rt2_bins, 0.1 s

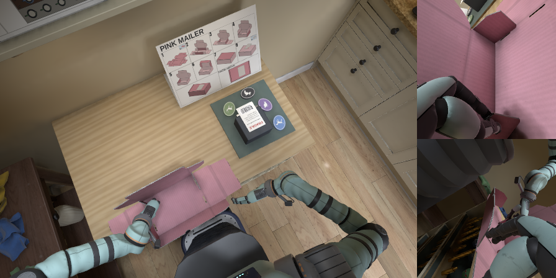R 246 -203 910, 24 28 -93, 2 96 30, 81, tips 13 -11 103, 18 87 105, 3 90 106. L 371 134 918, 17 14 -98, -64 76 -1, 0, tips 12 -33 104, 14 -41 105, 5 -38 53. Base. Camera 262 -54 1940, 24 -12 -96, -45 -89 0

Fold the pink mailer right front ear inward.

0 122 134 126 128 128 128 0 128 128 128 128 128 128 128 128 128 128 128 128 128 128 128 255 128 128 128 128 128 128 128 128 128 128 128 128
